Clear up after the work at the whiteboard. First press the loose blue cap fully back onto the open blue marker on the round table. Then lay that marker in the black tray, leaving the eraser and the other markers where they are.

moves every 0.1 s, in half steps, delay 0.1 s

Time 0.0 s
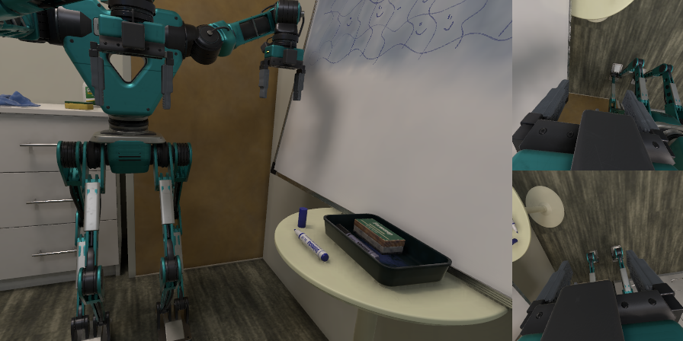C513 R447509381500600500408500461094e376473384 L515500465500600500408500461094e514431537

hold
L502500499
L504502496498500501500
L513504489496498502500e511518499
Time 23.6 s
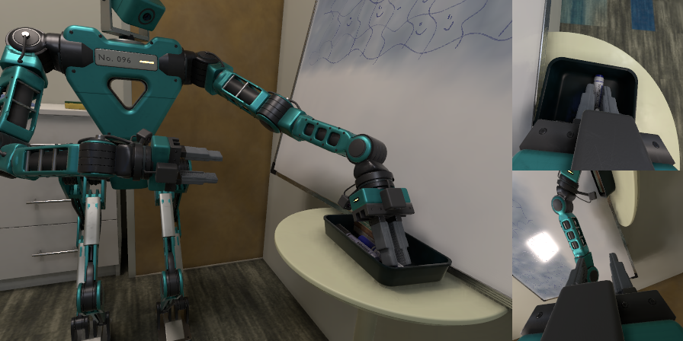C513 R482537402591509540482596521040e365540409 L564566366516579440403500474015e513510457

L500502500
hold
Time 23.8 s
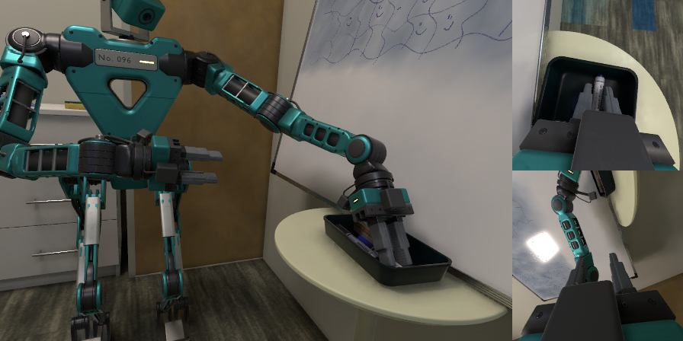C513 R482537402591509540482596521040e365541409 L564566366516579441404500474026e513510457

hold
hold
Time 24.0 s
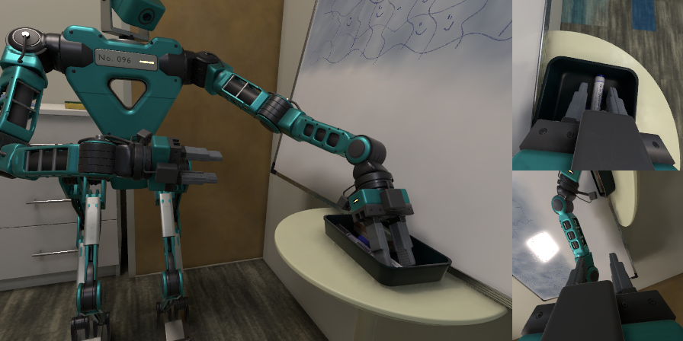C513 R482537402591509540482596521040e365541409 L564566366516579440404500474035e513510458

L499488503
L498468505
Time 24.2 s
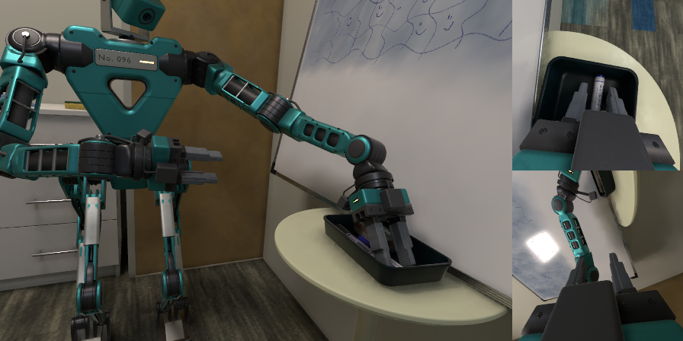C513 R482537402591509540482596521040e365540409 L564566366516579440404500474035e513510458

L497446513e530490543
L490428521
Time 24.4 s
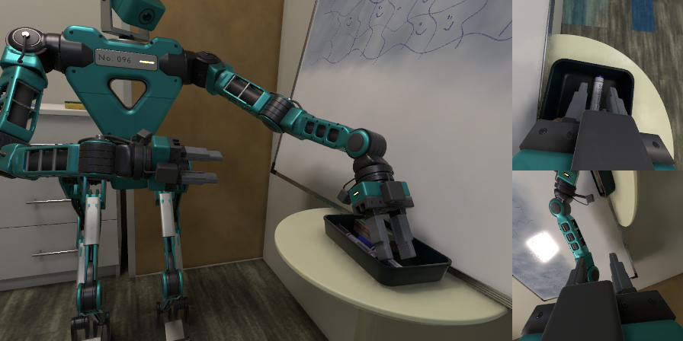C513 R482537402591509540482596521040e365540409 L564563367516579440404500473035e514510460

L483426529
L476436532
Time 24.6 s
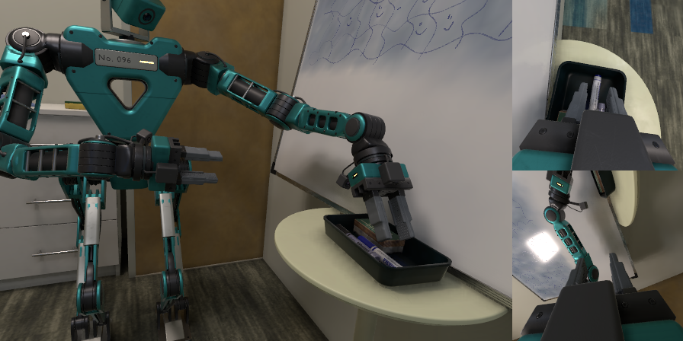C513 R482537402591509540482596521040e365541409 L562553370517578440404500473035e519509466

L477452529
L482466522
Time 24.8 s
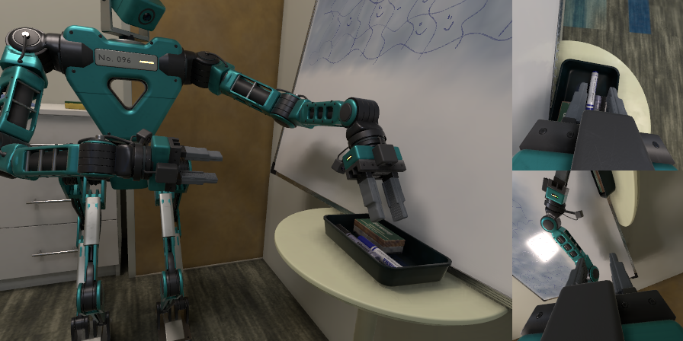C513 R482537402591509540482596521040e365541409 L560547373517579440404500473035e522507473

L489480514
L495492507
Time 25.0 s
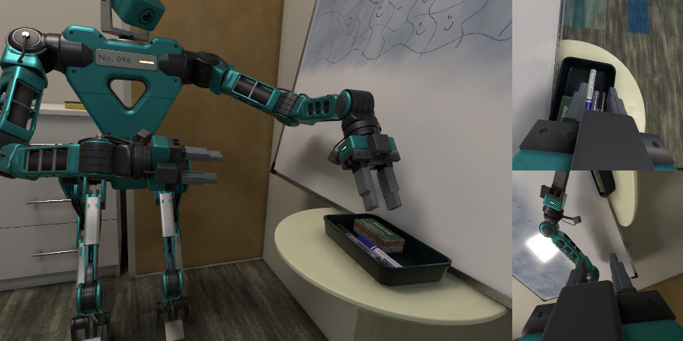C513 R482537402591509540482596521040e365541409 L558544375517579440404500473035e524507477

hold
hold
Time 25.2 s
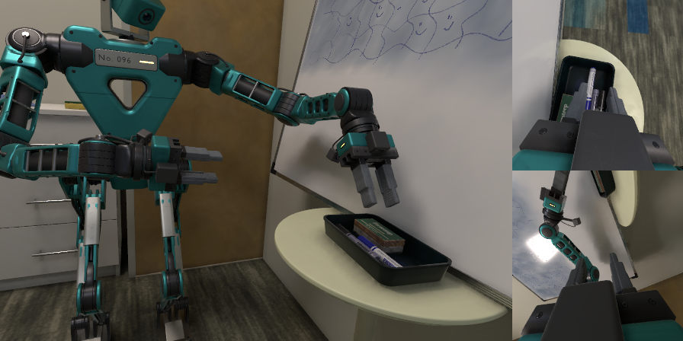C513 R482537402591509540482596521040e365541409 L557543376516579440404500474035e524506478

hold
hold
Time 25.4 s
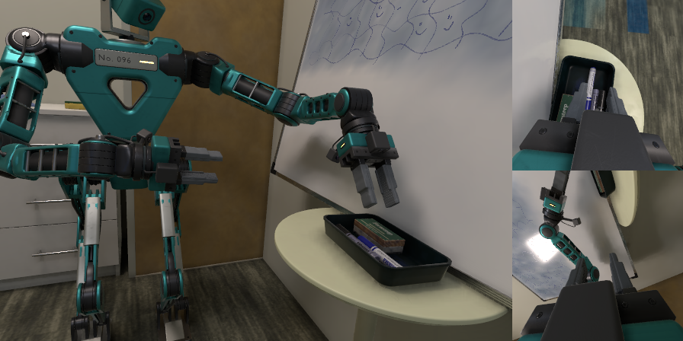C513 R482537402591509540482596521040e365541409 L557543376516579440404500474035e524507478

hold
hold
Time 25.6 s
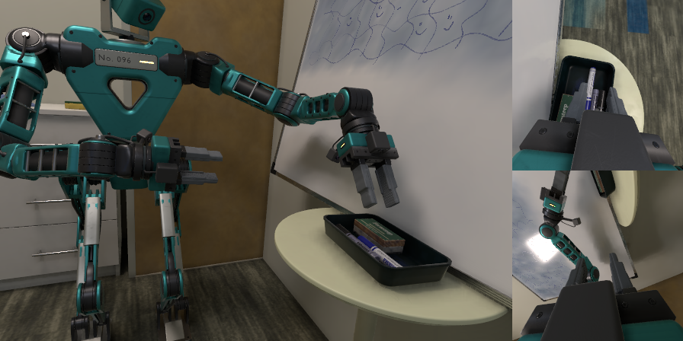C513 R482537402591509540482596521040e365541409 L557543376516579440404500474035e524506478

hold
hold
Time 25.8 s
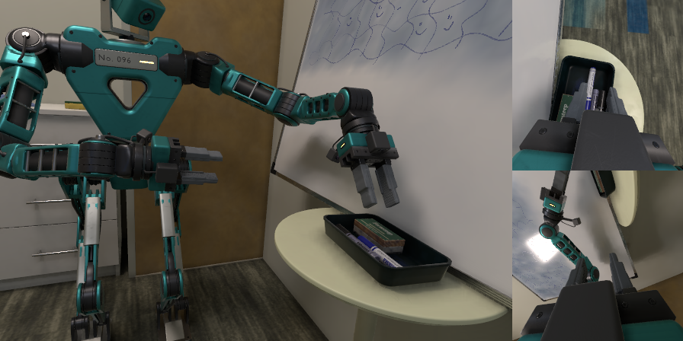C513 R482537402591509540482596521040e365541409 L557543376516579440404500474035e524506478

done
